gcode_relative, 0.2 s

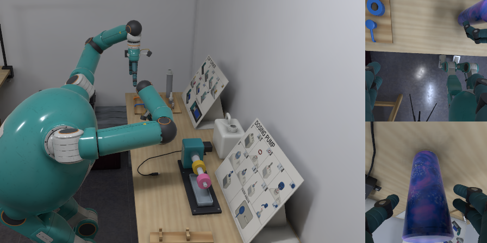R 450 194 112, 36 35 -87, -70 72 0, 79, tips 0 -49 145, 12 48 147, -12 48 146. L 334 348 274, 0 0 -100, 0 -100 0, 126, tips 0 75 145, 12 -74 147, -12 -74 147. Base. Camera 245 -1354 938, 17 87 -46, 98 -16 6

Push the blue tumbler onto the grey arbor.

T1 G91 G1 X4.8 Y3.8 Z-9.7 A0.0 B0.0 C0.0 S79.4
